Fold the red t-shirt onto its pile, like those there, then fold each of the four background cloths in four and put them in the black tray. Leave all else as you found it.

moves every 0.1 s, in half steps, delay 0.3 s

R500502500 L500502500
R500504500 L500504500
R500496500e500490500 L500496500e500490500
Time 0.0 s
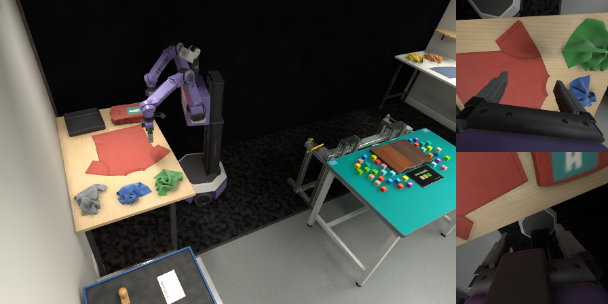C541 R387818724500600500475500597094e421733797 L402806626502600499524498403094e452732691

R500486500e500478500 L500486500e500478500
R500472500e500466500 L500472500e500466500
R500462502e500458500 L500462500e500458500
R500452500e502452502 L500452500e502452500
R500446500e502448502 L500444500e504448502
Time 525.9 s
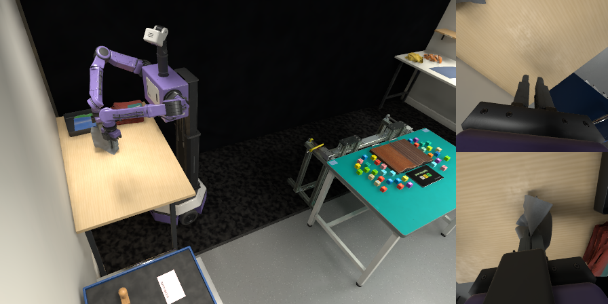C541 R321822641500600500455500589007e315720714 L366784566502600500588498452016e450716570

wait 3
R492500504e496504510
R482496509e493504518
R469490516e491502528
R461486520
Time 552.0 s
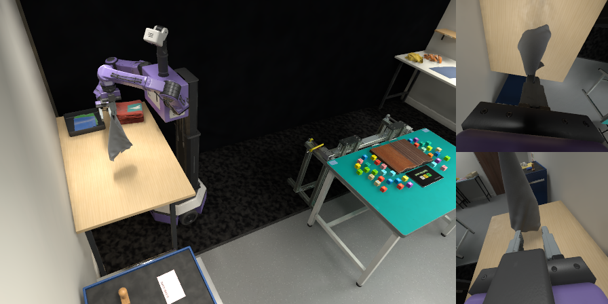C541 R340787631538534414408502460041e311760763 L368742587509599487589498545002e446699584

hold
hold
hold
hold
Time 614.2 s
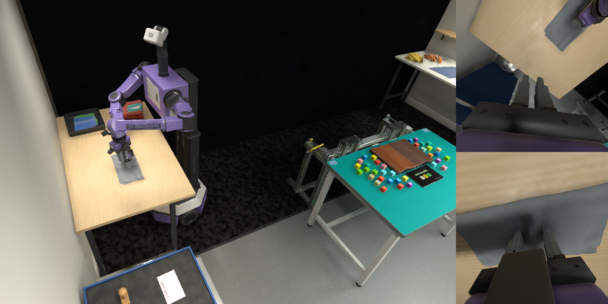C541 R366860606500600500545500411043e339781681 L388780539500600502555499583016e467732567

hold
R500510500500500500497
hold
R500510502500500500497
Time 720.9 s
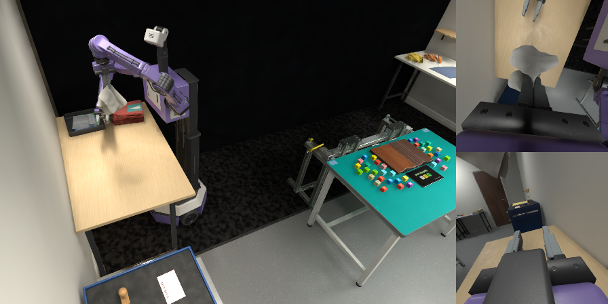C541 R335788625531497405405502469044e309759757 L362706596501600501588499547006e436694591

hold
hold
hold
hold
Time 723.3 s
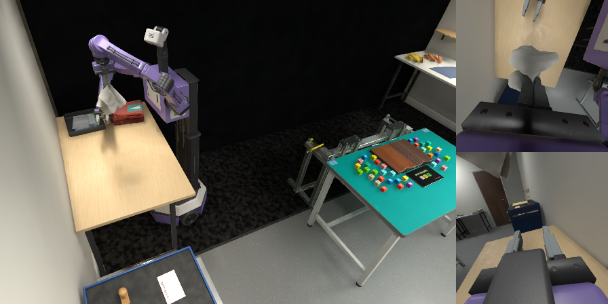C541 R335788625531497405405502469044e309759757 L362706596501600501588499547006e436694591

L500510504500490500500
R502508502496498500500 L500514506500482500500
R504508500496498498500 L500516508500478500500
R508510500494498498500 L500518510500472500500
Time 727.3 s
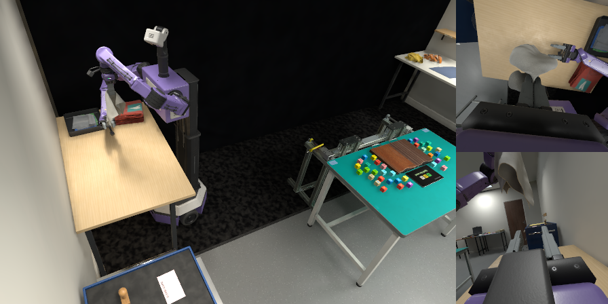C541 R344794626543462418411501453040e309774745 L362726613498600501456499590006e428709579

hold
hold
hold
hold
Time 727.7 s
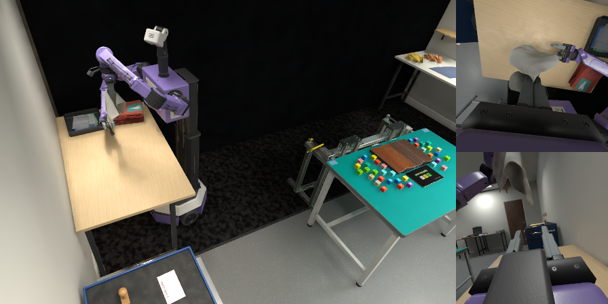C541 R344794626543462418411501453040e309774745 L362726613498600501456499590006e428709579

hold
hold
R500506500 L500510500
L500512500
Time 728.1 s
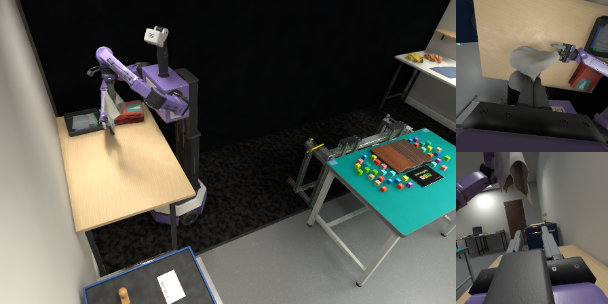C541 R344794626543462418411501454040e309774745 L362726613498600501456499590006e428709579

hold
hold
hold
hold
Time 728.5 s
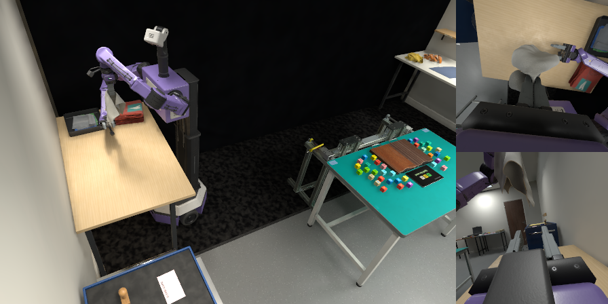C541 R344794626543462418411501454040e309774745 L361727613498600501456499590006e427709578

hold
hold
hold
hold
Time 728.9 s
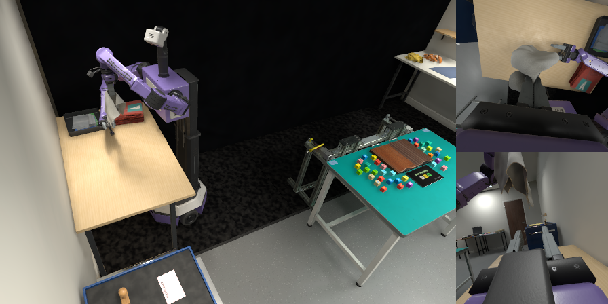C541 R344794626543462418411501454040e309774745 L361727613498600501456499590006e427709578

hold
hold
hold
hold
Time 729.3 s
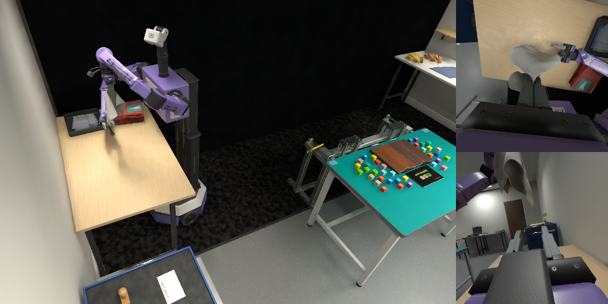C541 R344794626543462418411501453040e309774745 L361727613498600501456499590006e427709578

hold
hold
hold
hold
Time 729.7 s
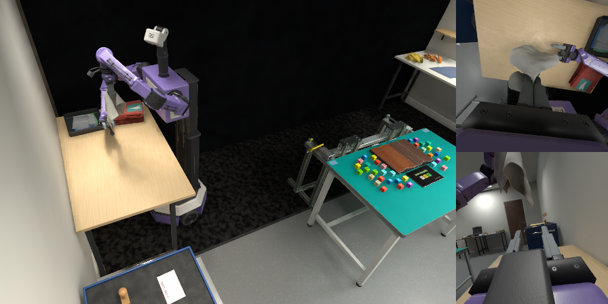C541 R344794626543462418411501453040e309774745 L361727613498600501456499590006e427709578

hold
hold
hold
hold
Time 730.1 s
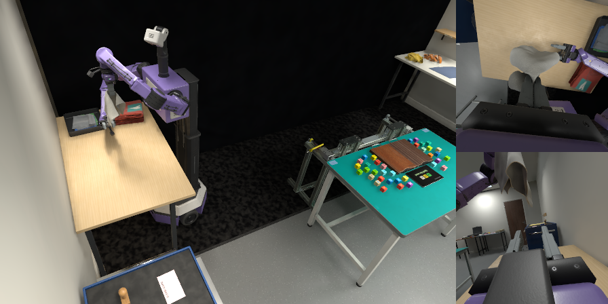C541 R344794626543462418411501453040e309774745 L361727613498600501456499590006e427709578

hold
hold
hold
hold
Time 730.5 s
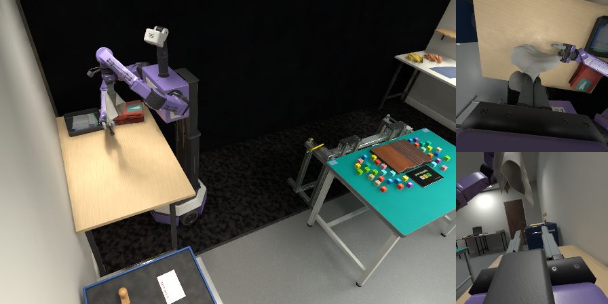C541 R344794626543462418411501453040e309774745 L361727613498600501456499590006e427709578

hold
hold
hold
L502506500502500502500
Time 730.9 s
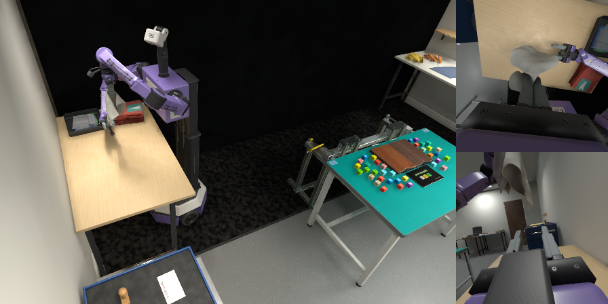C541 R344794626543462418411501454040e309774745 L361727613498600501456499590006e427709578

hold
hold
L500506500500500500500
hold
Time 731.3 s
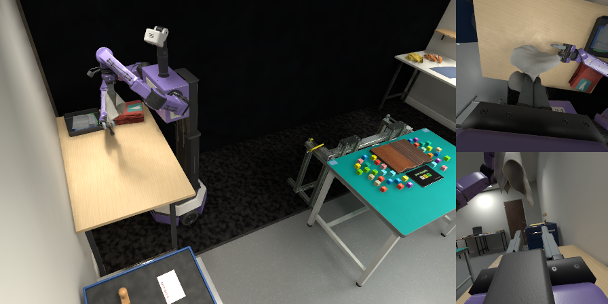C541 R344794626543462418411501453040e309774745 L362727613498600501456498590006e428710578

hold
hold
hold
hold
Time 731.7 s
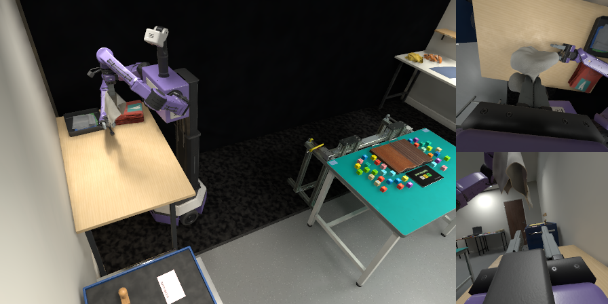C541 R344794626543462418411501454040e309774745 L362727613498600501456498590006e428710578

hold
hold
hold
hold
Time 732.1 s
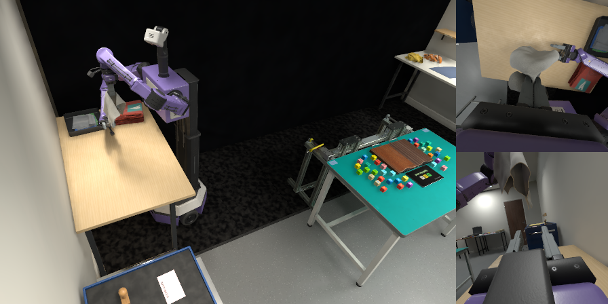C541 R344794626543462418411501453040e309774745 L362727613498600501456498590006e428710578

hold
hold
hold
hold
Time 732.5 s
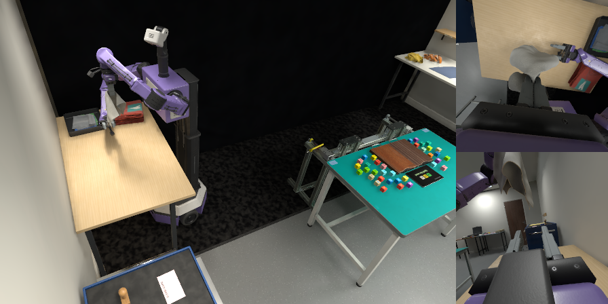C541 R344794626543462418411501453040e309774745 L362727613498600501456498590006e428710578

hold
hold
hold
hold
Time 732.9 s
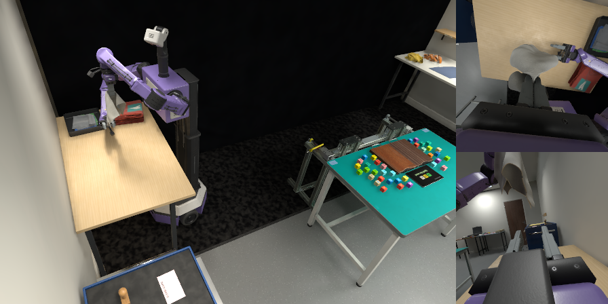C541 R344794626543462418411501453040e309774745 L362727613498600501456498590006e428710578

hold
hold
hold
hold
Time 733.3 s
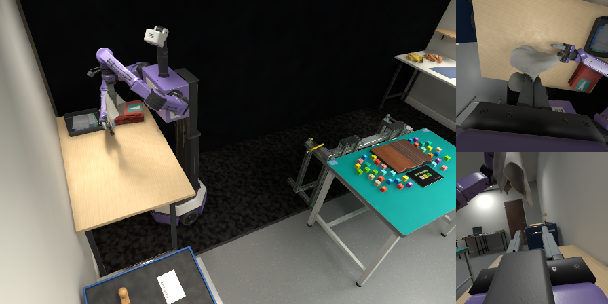C541 R344794626543462418411501453040e309774745 L362727613498600501456498590006e428710578

hold
hold
hold
hold
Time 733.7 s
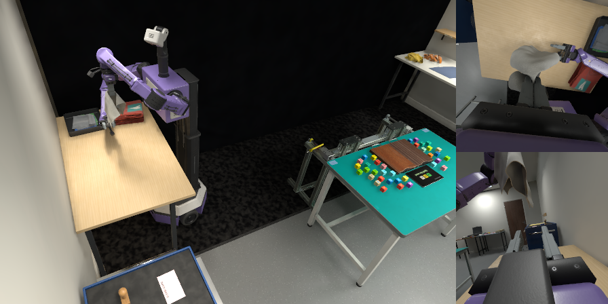C541 R344794626543462418411501453040e309774745 L362727613498600501456498590006e428710578

hold
hold
hold
hold
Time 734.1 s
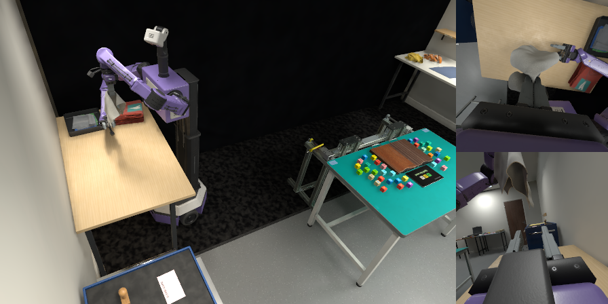C541 R344794626543462418411501453040e309774745 L362727613498600501456498590006e428710578

hold
hold
hold
hold
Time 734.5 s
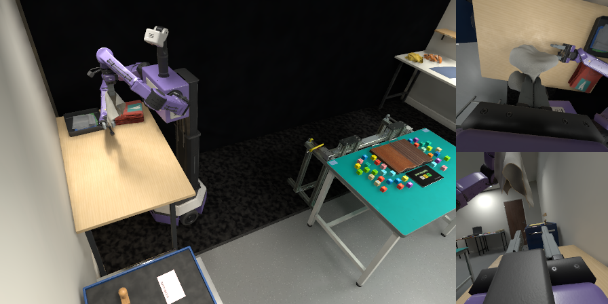C541 R344794626543462418411501453040e309774745 L362727613498600501456498590006e428710578

hold
hold
hold
hold
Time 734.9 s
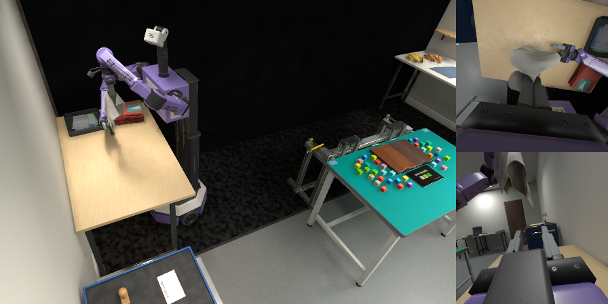C541 R344794626543462418411501453040e309774745 L362727613498600501456498590006e428710578

hold
hold
hold
hold
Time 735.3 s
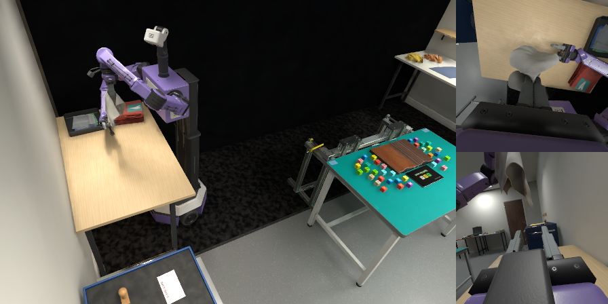C541 R344794626543462418411501453040e309774745 L362727613498600501456498590006e428710578

hold
hold
hold
hold
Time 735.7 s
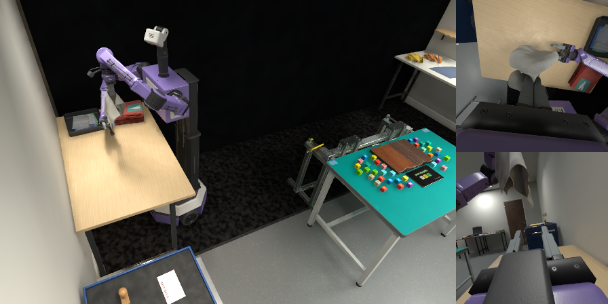C541 R344794626543462418411501453040e309774745 L362727613498600501456498590006e428710578

hold
hold
hold
hold
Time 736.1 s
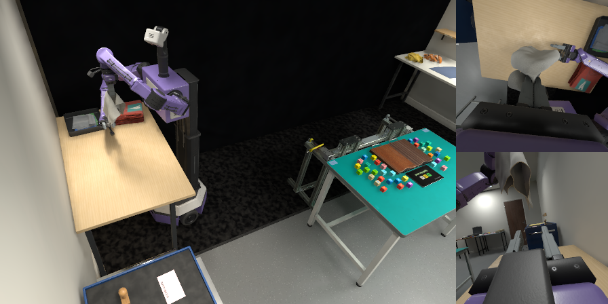C541 R344794626543462418411501453040e309774745 L362727613498600501456498590006e428710578

hold
hold
hold
hold
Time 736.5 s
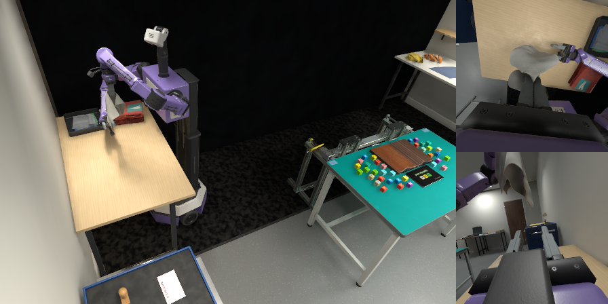C541 R344794626543462418411501453040e309774745 L362727613498600501456498590006e428710578

hold
hold
hold
hold
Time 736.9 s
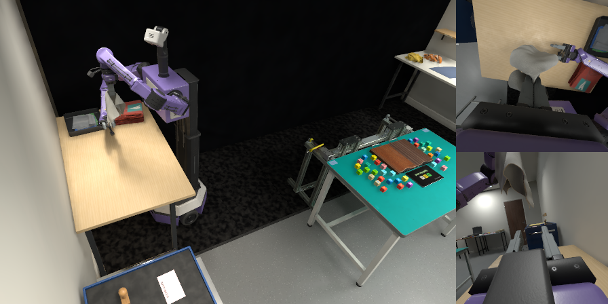C541 R344794626543462418411501453040e309774745 L362727613498600501456498590006e428710578

hold
hold
hold
hold
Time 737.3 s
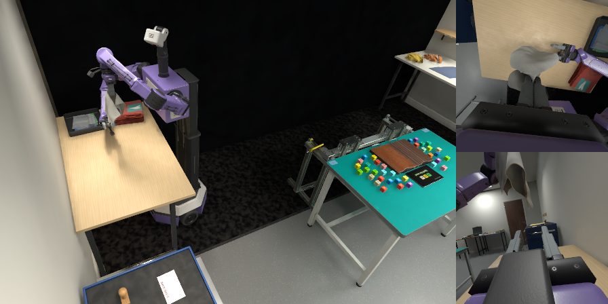C541 R344794626543462418411501453040e309774745 L362727613498600501456498590006e428710578

hold
hold
hold
hold
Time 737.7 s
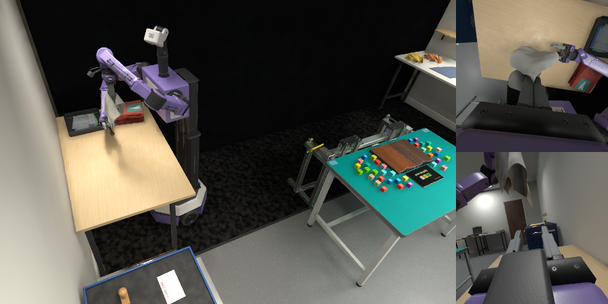C541 R344794626543462418411501453040e309774745 L362727613498600501456498590006e428710578

hold
hold
hold
hold
